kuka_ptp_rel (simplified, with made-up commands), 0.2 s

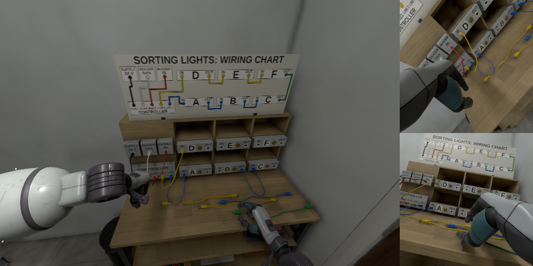R joints -5 25 -5 118 52 -10 -9, 575 -193 43, 64 47 -61, 70 -4 71, 17, tips 21 32 153, 23 85 155, 9 54 93. L joints 79 66 -79 137 38 -80 61, 543 237 184, 3 18 -98, -99 14 0, 11, tips 22 -36 153, 24 -80 155, 9 -55 93. Torso joints 540. Base. Head 0 29. Camera 157 0 695, 88 0 -48, 0 -100 0

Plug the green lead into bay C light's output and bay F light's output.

R: PTP_REL {A1 -0.24, A2 -3.27, A3 2.31, A4 -0.04, A5 7.53, A6 -2.91, A7 -9.58}
R: GRIP(16.9)
L: PTP_REL {A1 -0.05, A2 0.00, A3 -0.04, A4 -0.03, A5 -0.03, A6 0.04, A7 0.01}
